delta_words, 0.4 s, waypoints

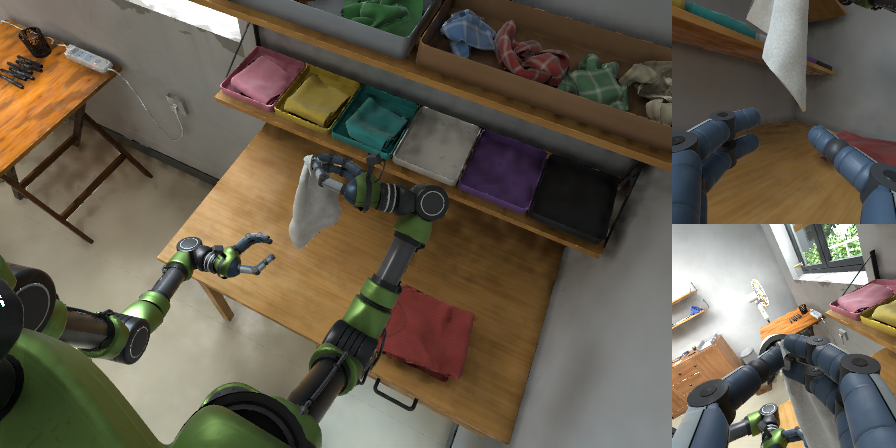R -24 731 570, -79 7 61, 59 35 72, 0, tips 0 -7 146, 12 8 147, -12 5 146. L -178 1077 544, 94 -23 25, 25 -3 -97, 39, tips 0 29 146, 12 -27 147, -12 -27 147. Base. Camera 2017, 1 86 50, 100 -1 0

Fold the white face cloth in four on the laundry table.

R right 0 tipaway 0t500520489i500484493m500486493 L right 26 up 2 near 4 tipnear 5 cw 1 tipright 6 open 1t500501500i500499500m500499500 B500500500
